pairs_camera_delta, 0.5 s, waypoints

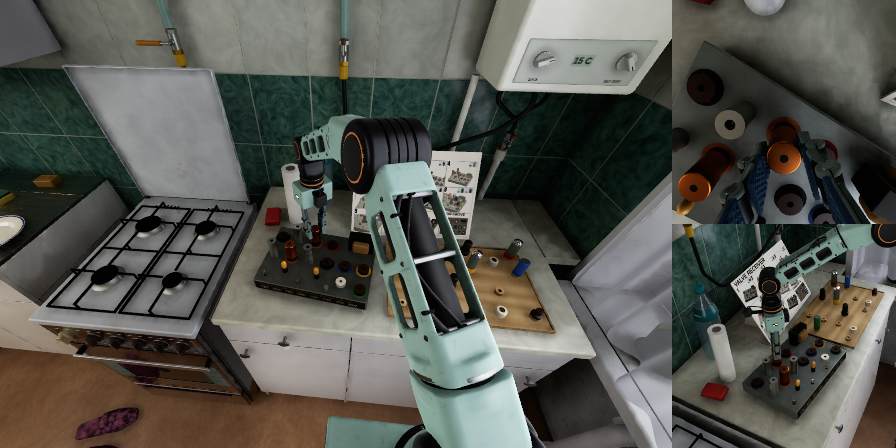R -66 17 854, -1 72 69, 83 -38 40, 31. Base. Camera 713, 0 -72 -69

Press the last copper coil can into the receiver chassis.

position x=+1 y=+10 z=+10 grip=-30 | base forward=+0 left=+0 turn_left=+0.0
